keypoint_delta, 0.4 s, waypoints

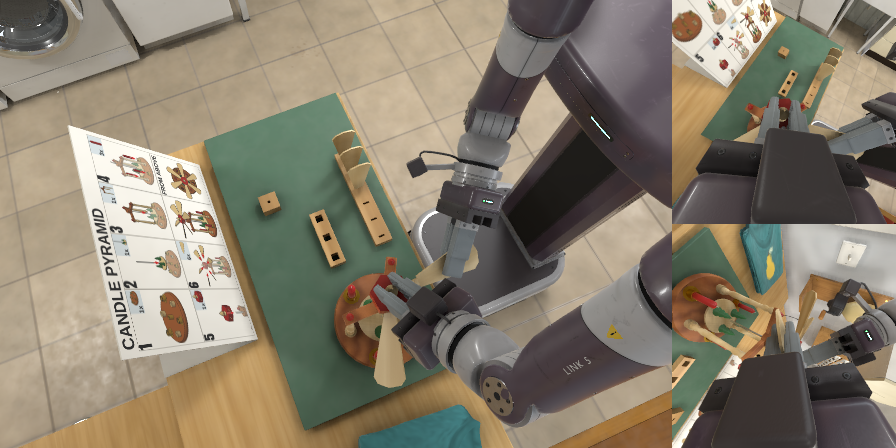R 145 668 177, -24 46 -85, 26 -82 -52, 7. L 53 634 136, -51 64 57, 74 -1 67, 17. Camera 932, -4 94 35, 100 4 0

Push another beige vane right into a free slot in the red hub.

R494499498502494497498505504 L500501500488500490513500512
